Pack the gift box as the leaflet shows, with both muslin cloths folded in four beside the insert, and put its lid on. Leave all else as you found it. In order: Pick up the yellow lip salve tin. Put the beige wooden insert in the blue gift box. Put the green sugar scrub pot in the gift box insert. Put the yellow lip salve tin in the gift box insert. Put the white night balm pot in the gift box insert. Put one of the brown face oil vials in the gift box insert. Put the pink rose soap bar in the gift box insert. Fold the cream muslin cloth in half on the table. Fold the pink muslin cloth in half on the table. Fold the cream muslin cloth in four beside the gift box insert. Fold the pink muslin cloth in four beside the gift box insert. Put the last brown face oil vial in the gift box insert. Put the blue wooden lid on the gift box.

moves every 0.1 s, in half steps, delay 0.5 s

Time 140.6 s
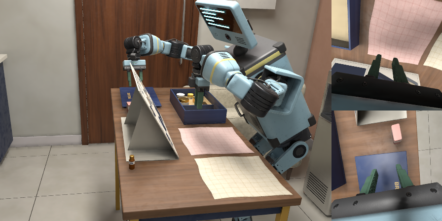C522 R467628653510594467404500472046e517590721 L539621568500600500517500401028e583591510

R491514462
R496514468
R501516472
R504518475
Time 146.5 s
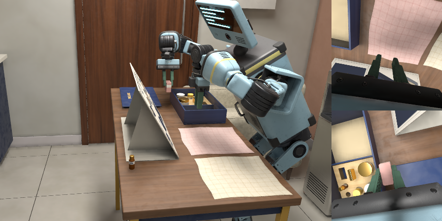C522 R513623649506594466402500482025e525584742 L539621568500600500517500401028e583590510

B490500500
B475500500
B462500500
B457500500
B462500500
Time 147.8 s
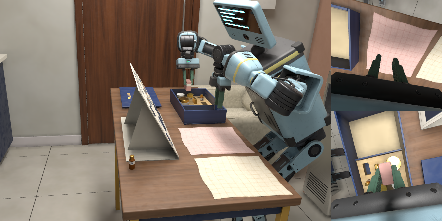C522 R534622653506594466402500482025e545584746 L560621572500600500517500401028e603590513

R516502501
R537502503
R552500503
R560502503
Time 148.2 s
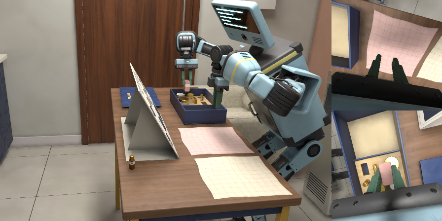C522 R533622653507594466402500482025e545584746 L559621572500600500517500401028e602590513

R562502504
R564504505
R557510503e506490505
R546516501
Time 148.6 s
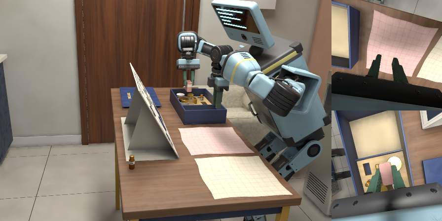C522 R540623653506594466402500482025e545584747 L559621572500600500517500401028e603590513

R530520500
R516524501
R507530502
R501532502
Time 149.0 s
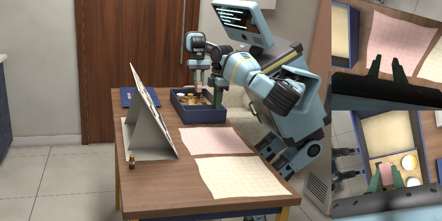C522 R552624654506594466402500482025e547582749 L559621572500600500517500401028e602591513

R500532500
R500532500
R500530500
R503524500
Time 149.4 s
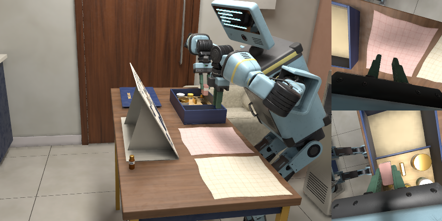C522 R558629654507594466402500482025e546584749 L559621572500600500517500401028e602591513

R503514500
hold
hold
hold
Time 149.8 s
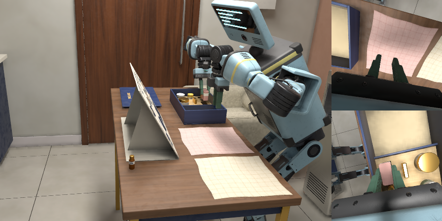C522 R558636654507594466402500482025e546588749 L559621572500600500517500401028e602591513

R497502500
R496504501
R498506501
R500506500
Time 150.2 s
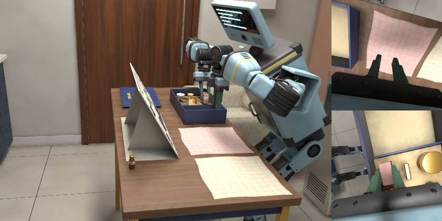C522 R558638654507594466402500482025e545589749 L559621572500600500517500401028e602591513

R500508500
R500508500
hold
hold
hold
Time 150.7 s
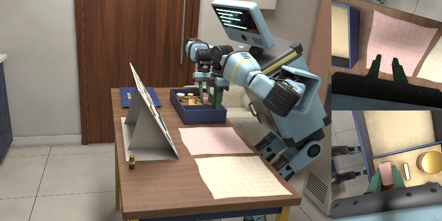C522 R557639654507594466402500482025e545590749 L559621572500600500517500401028e602591513

R500506500e500498500
R498514501e501498502
R500516500e499506498
R500516500e499508498
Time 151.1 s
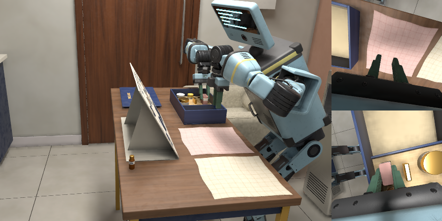C522 R558641654507594466402500482025e545590749 L559621572500600500517500401028e602591513

R500512500
R500510500
hold
hold
hold
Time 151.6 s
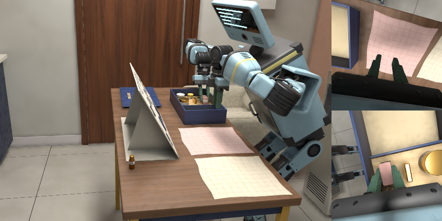C522 R557644654507594466402500482025e545591749 L559621572500600500517500401028e603591513

R500504500500500500515
R500500500500500500507
hold
hold
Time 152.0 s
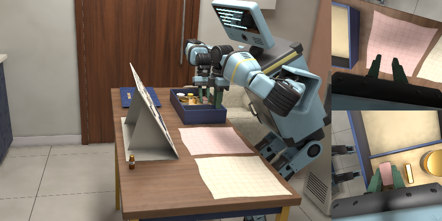C522 R557644654506594466402500482025e545591749 L559621572500600500517500401028e602591513

hold
hold
hold
R498492501
R500482503
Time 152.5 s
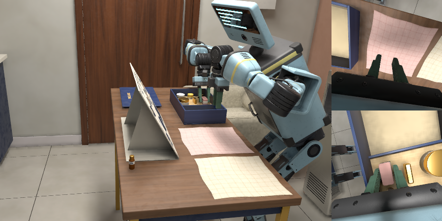C522 R557644654506594466402500482032e545591749 L559621572500600500517500401028e602591513

R499472506
R498466507
R496462505
R495460504
R493454500
R492450499
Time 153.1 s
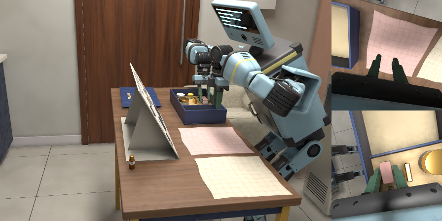C522 R557640655506594466402500482032e546590750 L559621572500600500517500401028e602591513

R488452491e502472489
R487460482503500500505
R483472470506500501500
R477484459508500501500
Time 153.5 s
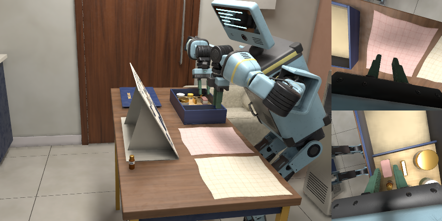C522 R556631655506594466402500482032e547586751 L559621572500600500517500401028e602591513

R474492452508500501500
R473496447508500501500
R474496445510502503500
R474496445510502503500
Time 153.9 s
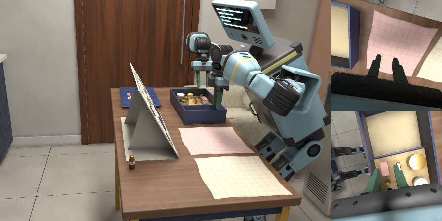C522 R553623651506595469402500482037e546581746 L559621572500600500517500401028e602591513

R476498451507500502500
R480500460507500502500e496486451
R489500478
hold
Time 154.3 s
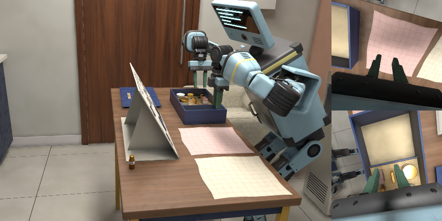C522 R548622641505597475402501482037e541577731 L559621572500600500517500401028e602591513

hold
hold
hold
B500502500
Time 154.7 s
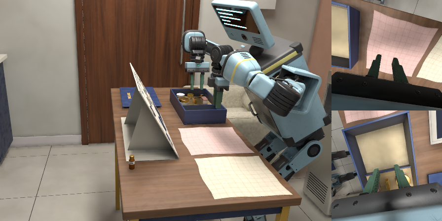C522 R544621632504598480402500482037e540575720 L559621572500600500517500401028e603590513

B500504500
B499507500
B499510500
B498514500
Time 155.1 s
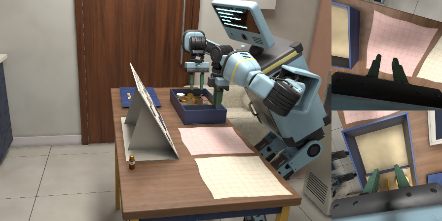C522 R544622632504598480402500482037e540575720 L559621572500600500517500401028e603590513

B498517500
B497519500
B497521501
B497524501
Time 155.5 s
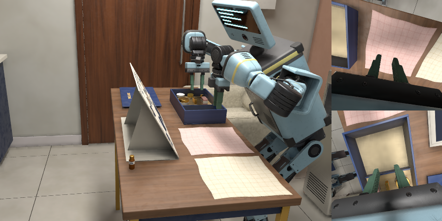C522 R544621629504598479402500482037e541575718 L560621569500600500517500401028e603590510

B497527500
B496529500
B496531500
B496532501
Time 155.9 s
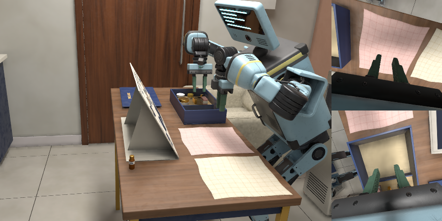C522 R547621621504598479402500482037e543575710 L563621560500600500517500402028e606590503

B496534501
B495536500
B495537500
B495538500
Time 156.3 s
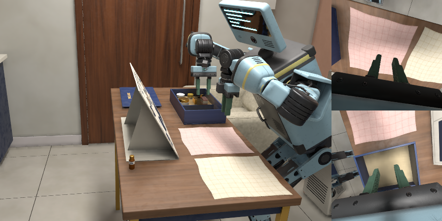C522 R551621608504598479402500482037e547575698 L567621548500600500517500402028e610590491

B495538501
B495539501
B495539501
B495540500
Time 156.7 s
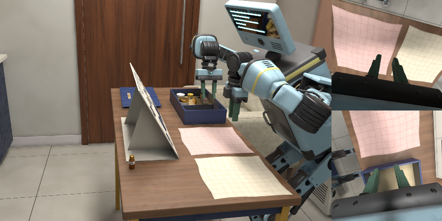C522 R556621593504598480402500482037e552575683 L572621532500600500518500402028e615590476

B495540500
B495539500
B495538500
B495537501
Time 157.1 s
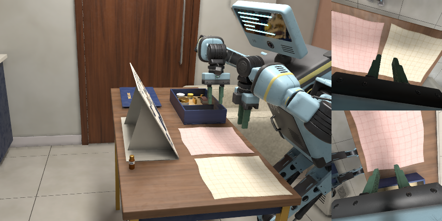C522 R560622578504598480402500482037e557575666 L576621518500600500518500402028e620590459

B495536501
B495535500
B496533500
B496531501
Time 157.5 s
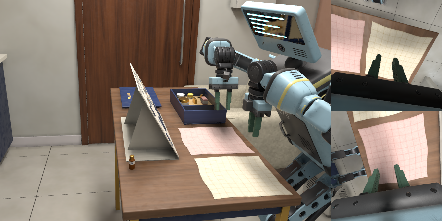C522 R566622560504598480402500482037e562575650 L582621499500600500518500402028e625590443

B496530501
B496528500
B497525500
B497523500
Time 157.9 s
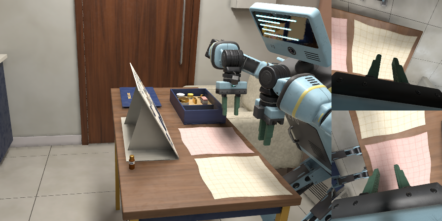C522 R571621545504598480402500482037e567575635 L587621485500600500518500402028e630590428

B498520500
B498518500
B498515500
B498512500
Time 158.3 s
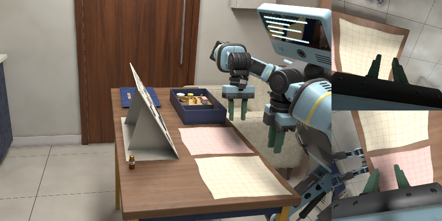C522 R575621534504598480402500482037e570575623 L591621473500600500518500402028e634590416

B499509500
B499506500
hold
hold
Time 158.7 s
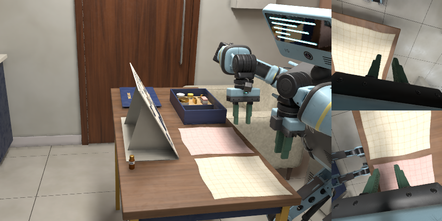C522 R577622527504598480402500482037e573575615 L593621467500600500518500402028e637590409

hold
hold
hold
R493504498 L493504498500492500500
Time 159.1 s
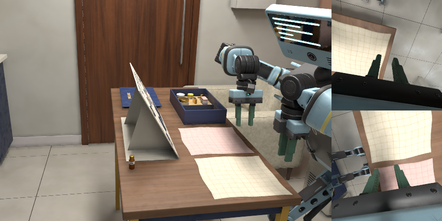C522 R578622525504598480402500482037e574575613 L594621464500600500518500402028e638590406

R485508496 L484508499502484499504
R480512493 L476512498503476498500
R478512491503500500500 L470514497502470499500
R477514492 L470514497502468499500
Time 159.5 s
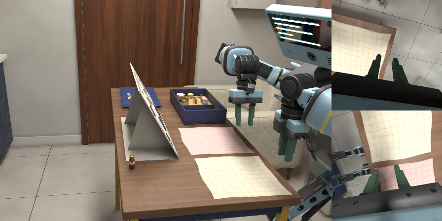C522 R577622525504598480402500482037e574575613 L594621465500600500519500402028e638590406

R472514493 L472514499503470498500
R471514491 L472514499503470498500
R470516490503500500500 L470514497502468499500
R470516490 L472514496503468500500
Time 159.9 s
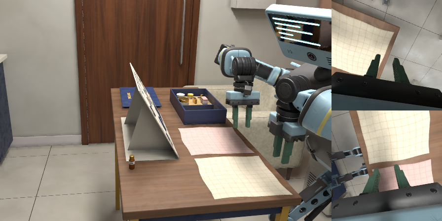C522 R573624523504598481402500482037e573576611 L588623464501600501537501407032e636591407

R470516490 L472514496503468500500
R471516491501502502500 L472514499502470499500e492496506
R471516491 L472514499502470499500
R471516491e498504484 L472512496503468498500
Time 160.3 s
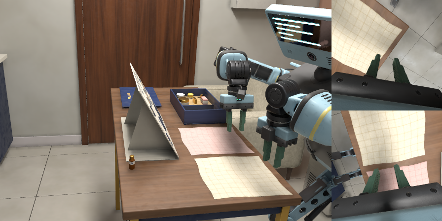C522 R567627521504598482402500481037e572579608 L582626464502600504558502418032e633593408

R470516490503500500500 L470512497504468499504
R470516490 L470514497502470499500
R470516493 L470516497502470499500
R470514493501500502500 L470514497502468499500
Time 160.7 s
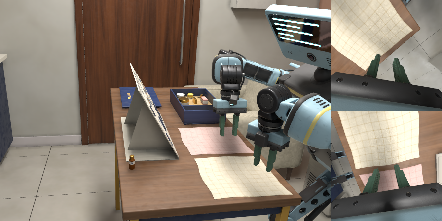C522 R561630520503598483402500482037e571582605 L577629463502600506573502432032e631593409

R470516490 L470514497502468499500
R470516490 L470514497504470499500
R471518491503500500500 L470514497504470499500
R473516490 L470512497502468499500
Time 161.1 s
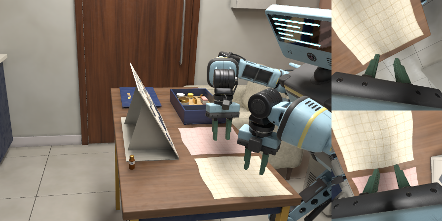C522 R554634518503599484402500482037e571583602 L569633462502600509589502454036e628594411

R476516491 L470512497502468499500
R477516492 L470514497502470499500
R482516493 L470514497502470499500
R487518492 L472514499503470500500
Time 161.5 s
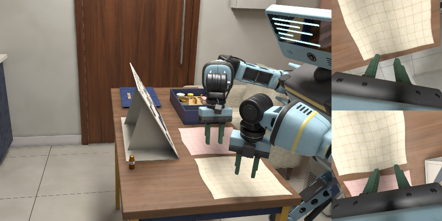C522 R548638515503599486402500482037e570586597 L563636462501599511597502476036e626595413

R489518496 L473516497503470500500
R492518496 L476518498502474499500
R492516496 L477520499502480499500
R495516496 L480526500502488499500
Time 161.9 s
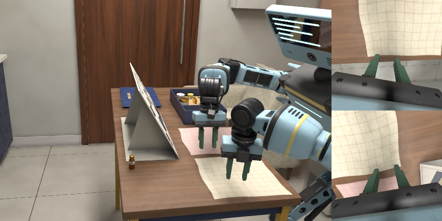C522 R544641514503599486402500482037e570588593 L557638461500599512600501496036e623596415

R495514496 L484530502
R495512496 L488528504
R498510497 L492522503
R499508498 L496512501
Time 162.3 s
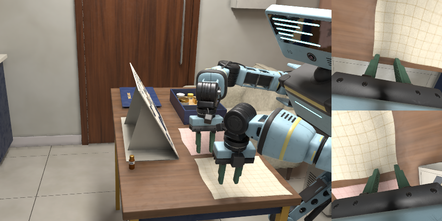C522 R541645513503599486402500482037e570591592 L552642461498599514599500516036e620598417

hold
L500500500
hold
hold
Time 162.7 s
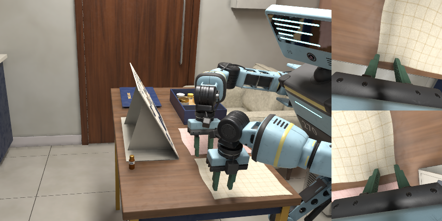C522 R541648512503599486402500482037e570592591 L549648461498599514598500518036e618601418

R500506500 L500506500
R501512502 L500514500
R501516502 L500516500
R500514500 L500512500
R500512500 L500510500
R502508499 L500508500
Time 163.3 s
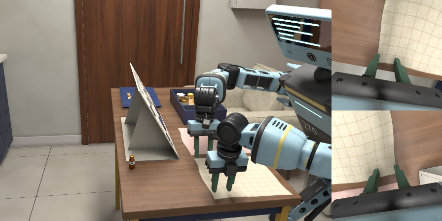C522 R541648512503599486402500482037e570593591 L549649461498599514598500518036e618601418

R500506500 L500506500
R500506500 L500506500
hold
hold
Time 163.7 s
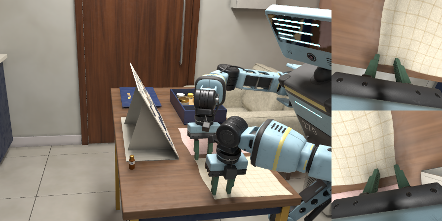C522 R541651512503599486402500482037e570594591 L549651461498599514598500518036e618602418

R500502500502500499496 L502504499500500500497
R503502500502500499490 L503504500500500500492
R504502499 L504504499e503494498
R504502499500500500497 L506504501500500500496
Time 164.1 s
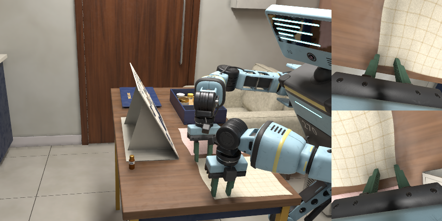C522 R541652512503599486402500482037e569595591 L549652461498599514598500518036e618603418

R503502500
R504502502500500500497 L504504502500500500496
R504502502 L506504501
R504504502500502500495 L504504502500500500496
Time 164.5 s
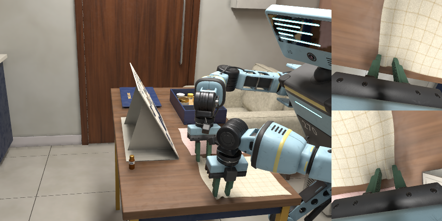C522 R541652512503599486402500482027e570594591 L549652461497599514598500518028e619602418

R506504501 L504504502
R503504500500500500496 L504504502502500499496
R503504500 L506504501
R504504502502500499497 L504504499500500500497
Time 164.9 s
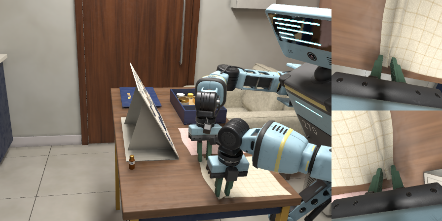C522 R542652512503599486402500482021e569594591 L550652461497599514598500518019e620602417

R506504501 L504502502
R506504501500500500497 L504502502500500500497
R506504501 L504502499
L504502499
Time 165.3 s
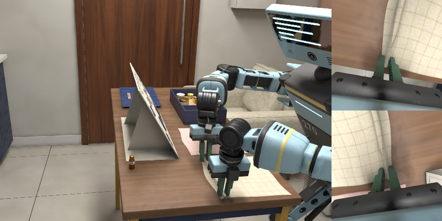C522 R543652513502599486402500483012e569594592 L551652462497599514598500518011e620602417

R503504500
R506504501 L503502500
hold
hold
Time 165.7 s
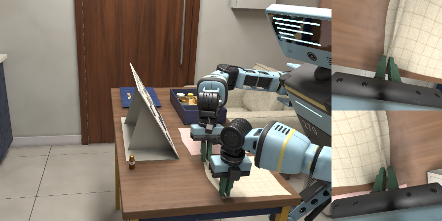C522 R544652513502599486402500483008e569594593 L552652462497599514598501518007e621602416

hold
hold
hold
R503494500 L503496500
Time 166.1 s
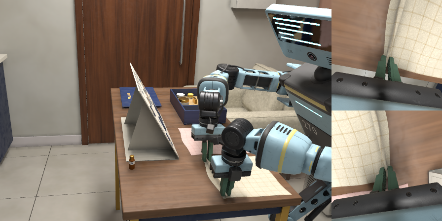C522 R545652513502599486402500483008e569594593 L553652462497599514598500518007e621602416

R506486501 L506488501
R506478501 L506478501
R508474501 L508474501
R511472502 L511474502
R514474502 L512474503
R517474502 L515472504
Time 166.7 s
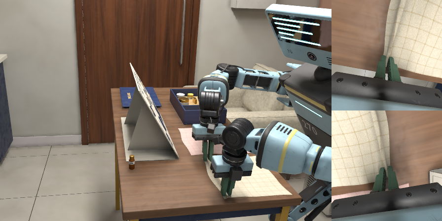C522 R545650513502599486402500483008e569593593 L553651462497599514598500518007e621602416

R517472502 L520470503
R521472502 L522472503
R525474504 L525474504
R529476506 L530476503
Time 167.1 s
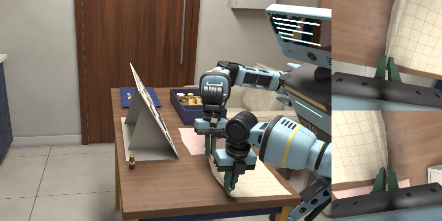C522 R548645513502599486402500483008e570590594 L556645463497599514598500518007e623600415

R531478505 L532478503
R535480504e504478509 L534480505
R536484505 L535484507
R536488505 L538488507
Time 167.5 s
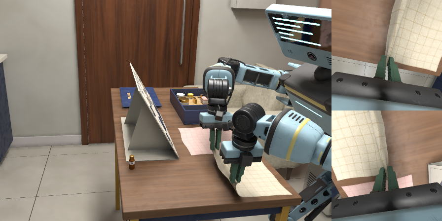C522 R553639514502599486402500483008e570586596 L561639463497599514598501518007e625597413

R536494505 L538494507e520492487
R539498506 L539498506
R541502505 L539502506
R539506506 L539506506
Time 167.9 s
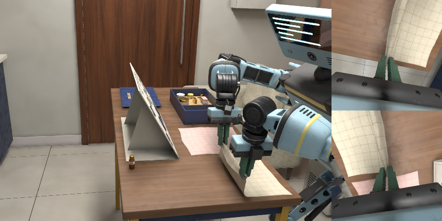C522 R559635515502599486402500483008e571582599 L567635464497599514598501518007e629596410

R536510505 L536512505
R534514505 L534516505
R529518506 L534518505
R529520506 L531520505
